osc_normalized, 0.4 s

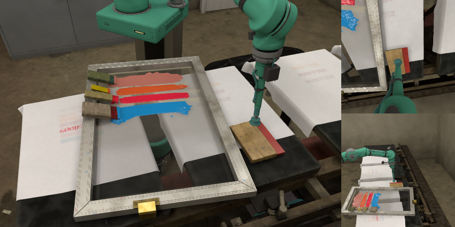R 472 681 57, 5 9 -99, -71 71 3, 40. Camera 1114 732 636, -66 -33 -68, -45 89 0

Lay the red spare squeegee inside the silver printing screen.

[0.000, 0.017, -0.155, 0.000, 0.000, 0.000, -1.00]
